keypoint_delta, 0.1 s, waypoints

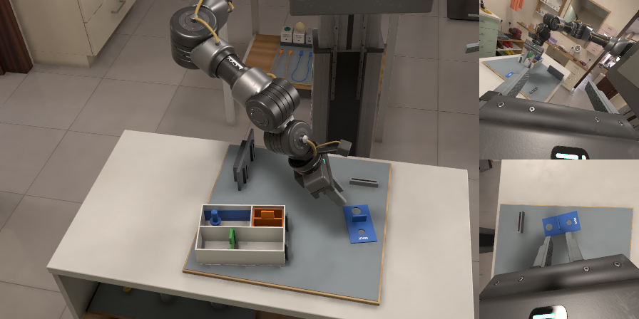R 155 955 871, 52 85 2, 4 0 -100, 27. L 473 773 1053, -99 7 -13, -14 -27 95, 110. Camera 1918, -4 69 72, 100 6 0

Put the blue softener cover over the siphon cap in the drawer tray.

R506511501501500499501500499 L500500500
